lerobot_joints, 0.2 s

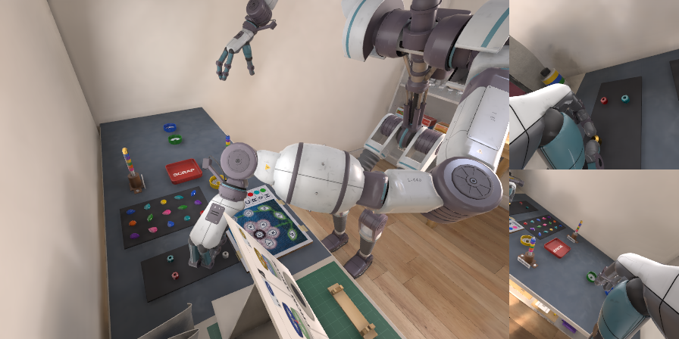R joints 30 146 -38 134 29 -1 101, 484 -497 261, 0 0 -100, 100 0 0, 119, tips 21 -13 152, 30 130 154, 6 130 155. L joints 88 22 -67 76 25 -85 78, 911 93 20, 0 0 -100, -87 -50 0, 0, tips 24 -43 133, 27 -71 136, 9 -54 87. Torso joints 438. Base. Camera 1036 446 557, -46 -66 -59, -83 55 3
{"right_j1.pos": 29.6, "right_j2.pos": 145.8, "right_j3.pos": -38.4, "right_j4.pos": 133.8, "right_j5.pos": 29.2, "right_j6.pos": -1.0, "right_j7.pos": 101.3, "right_grip.pos": 100, "right_thumb_x.pos": 21.3, "right_thumb_y.pos": -13.5, "right_thumb_z.pos": 151.9, "right_index_x.pos": 30.0, "right_index_y.pos": 129.6, "right_index_z.pos": 153.6, "right_middle_x.pos": 5.7, "right_middle_y.pos": 130.2, "right_middle_z.pos": 154.5, "left_j1.pos": 88.2, "left_j2.pos": 21.9, "left_j3.pos": -66.8, "left_j4.pos": 76.0, "left_j5.pos": 25.0, "left_j6.pos": -85.4, "left_j7.pos": 77.6, "left_grip.pos": 0, "left_thumb_x.pos": 24.2, "left_thumb_y.pos": -42.7, "left_thumb_z.pos": 133.4, "left_index_x.pos": 27.4, "left_index_y.pos": -71.0, "left_index_z.pos": 135.5, "left_middle_x.pos": 8.8, "left_middle_y.pos": -54.1, "left_middle_z.pos": 87.4, "t1.pos": 438.1, "forward.pos": 0.0, "left.pos": 0.0, "turn_left.pos": 0.0}

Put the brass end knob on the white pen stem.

{"right_j1.pos": 29.6, "right_j2.pos": 145.8, "right_j3.pos": -38.5, "right_j4.pos": 133.8, "right_j5.pos": 29.1, "right_j6.pos": -1.0, "right_j7.pos": 101.2, "right_grip.pos": 100, "right_thumb_x.pos": 21.3, "right_thumb_y.pos": -13.4, "right_thumb_z.pos": 152.0, "right_index_x.pos": 30.0, "right_index_y.pos": 129.5, "right_index_z.pos": 153.6, "right_middle_x.pos": 5.7, "right_middle_y.pos": 130.2, "right_middle_z.pos": 154.5, "left_j1.pos": 89.5, "left_j2.pos": 21.8, "left_j3.pos": -65.8, "left_j4.pos": 78.5, "left_j5.pos": 25.9, "left_j6.pos": -88.8, "left_j7.pos": 76.9, "left_grip.pos": 0, "left_thumb_x.pos": 25.1, "left_thumb_y.pos": -48.2, "left_thumb_z.pos": 131.0, "left_index_x.pos": 28.2, "left_index_y.pos": -66.8, "left_index_z.pos": 133.4, "left_middle_x.pos": 8.8, "left_middle_y.pos": -54.0, "left_middle_z.pos": 83.4, "t1.pos": 438.3, "forward.pos": 0.1, "left.pos": 0.2, "turn_left.pos": 0.0}
